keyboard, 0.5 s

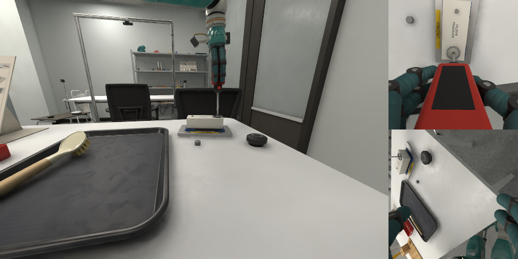R 369 -43 129, -47 77 44, 56 64 -52, 109, tips 0 -64 145, 12 63 146, -12 62 147. L 81 -24 514, 8 100 -2, 5 1 100, 35, tips 0 27 144, 12 -26 146, -12 -25 146. Base. Head 22 17. Camera 920, 0 29 96, 100 0 0

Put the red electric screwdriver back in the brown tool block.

R> x1 L> x15
